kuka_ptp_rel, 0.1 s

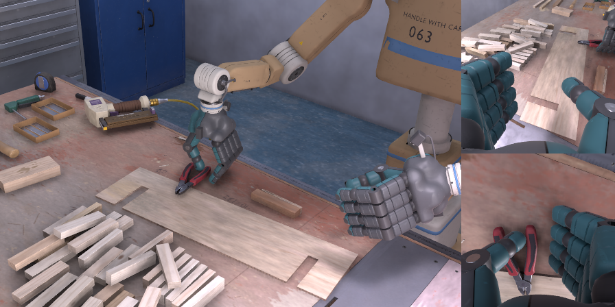R joints 25 30 77 -151 102 75, 537 -416 29, 1 0 -100, -27 96 0, 37, tips 0 -33 180, 43 30 184, 14 30 184, -14 30 184, -43 30 184. L joints 32 21 80 77 -70 33, 677 106 232, 42 -82 -39, -89 -45 0, 72, tips 0 51 181, 43 -47 184, 14 -47 184, -14 -47 184, -43 -47 184. Torso joints 575. Camera 1590 529 886, -67 -55 -50, -65 76 3

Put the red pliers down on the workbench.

R: PTP_REL {A1 0.21, A2 -0.50, A3 -0.02, A4 -0.47, A5 0.17, A6 2.16}
L: GRIP(72.8)
